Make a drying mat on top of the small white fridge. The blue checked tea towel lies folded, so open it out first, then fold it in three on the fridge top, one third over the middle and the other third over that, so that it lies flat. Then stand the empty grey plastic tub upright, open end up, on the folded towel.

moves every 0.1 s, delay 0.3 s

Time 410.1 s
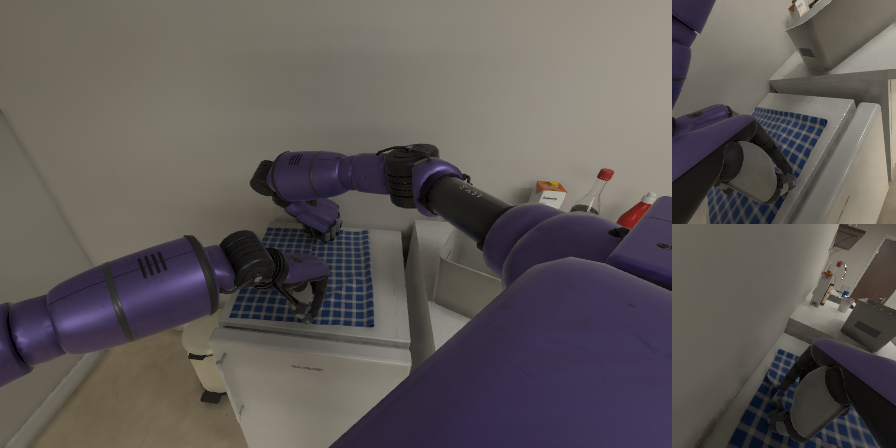C535 R485674485503596529599500490028t526544718i527620719m511576630r483571616l463568605e543572399 L481671388500600500447500415000t527430716i530406718m512421610r482425598l461427589e374581278 E462534

R494499503
R494498503
R495498503
R495498503
R495498503
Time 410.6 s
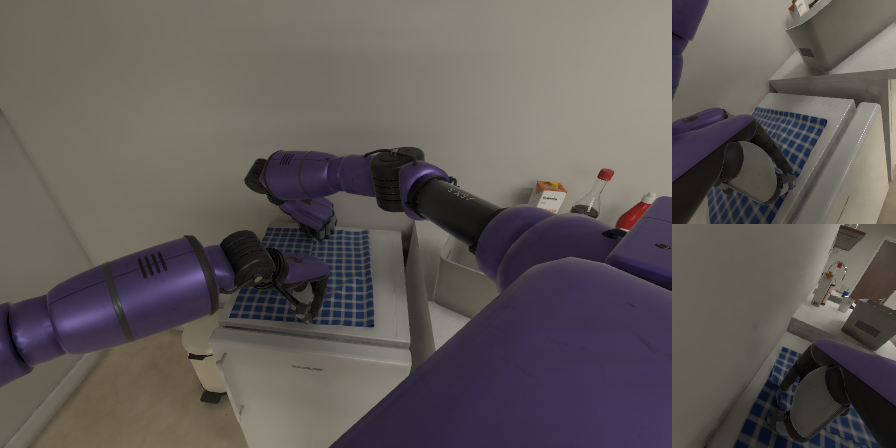C535 R481674488503596528599500490028t526544718i527620719m511576630r483571616l463568605e535573397 L481671388500600500447500415000t527430716i530406718m512421610r482425598l461427589e374581278 E462534

R496498504501500500500
R495499503
R496499503
R497498502
R500497500
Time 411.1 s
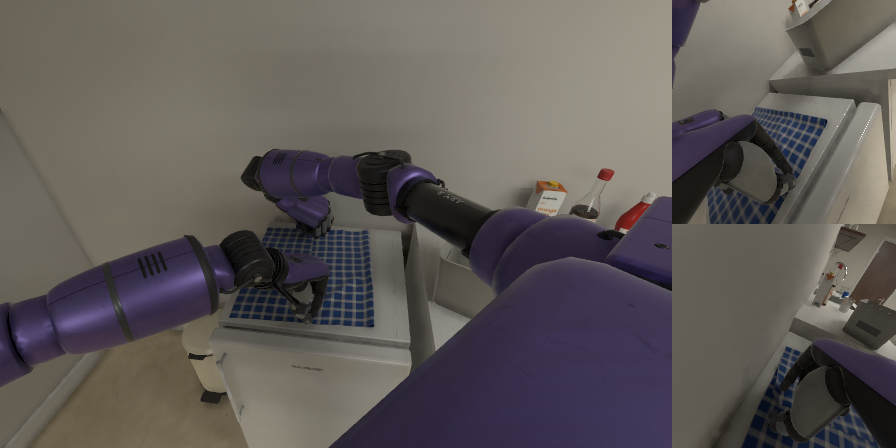C535 R478674491503596528599500489028t526544718i527620719m511576630r483571616l463568605e527574394 L481671388500600500447500415000t527430716i530406718m512421610r482425598l461427589e374581278 E462534

R500498498501499500500
hold
hold
hold
hold
